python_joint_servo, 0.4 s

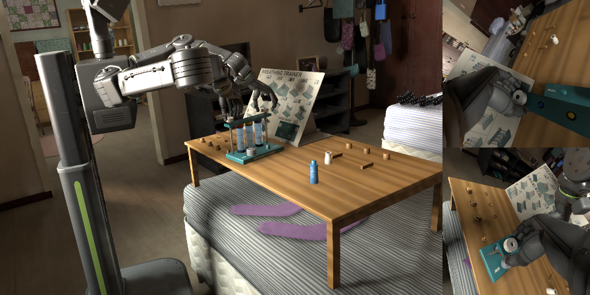R joints 107 54 -107 127 77 -48 31, 444 -98 389, 0 0 -100, 66 75 0, 43, tips 12 10 104, 18 65 105, 3 66 105, -11 66 103, -23 67 91. L joints 105 11 -111 82 72 -54 60, 604 -45 381, 3 5 -100, -93 36 -1, 42, tips 13 -12 105, 20 -66 106, 5 -67 106, -8 -33 55, -18 -33 50. Torso joints 674. Base. Camera 107 -1346 698, 22 92 -31, 96 -26 -10
right.servo_j([1.863, 0.945, -1.876, 2.223, 1.347, -0.831, 0.534])
right.gripper.move(0.043)
right.move_thumb(0.012, 0.010, 0.104)
right.move_index(0.018, 0.065, 0.105)
right.move_middle(0.003, 0.066, 0.105)
right.move_ring(-0.011, 0.066, 0.103)
right.move_little(-0.023, 0.067, 0.091)
left.servo_j([1.828, 0.191, -1.936, 1.431, 1.262, -0.936, 1.046])
left.gripper.move(0.042)
left.move_thumb(0.013, -0.012, 0.105)
left.move_index(0.020, -0.066, 0.106)
left.move_middle(0.005, -0.067, 0.106)
left.move_ring(-0.008, -0.033, 0.055)
left.move_little(-0.018, -0.033, 0.050)
torso.move(0.674)
base.move(0.000, 0.000, 0.000)

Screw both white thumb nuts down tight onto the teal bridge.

right.servo_j([1.858, 0.941, -1.900, 2.224, 1.320, -0.812, 0.548])
right.gripper.move(0.038)
right.move_thumb(0.013, 0.014, 0.104)
right.move_index(0.018, 0.065, 0.106)
right.move_middle(0.003, 0.065, 0.105)
left.servo_j([1.827, 0.191, -1.936, 1.431, 1.261, -0.935, 1.047])
left.move_ring(-0.008, -0.034, 0.055)
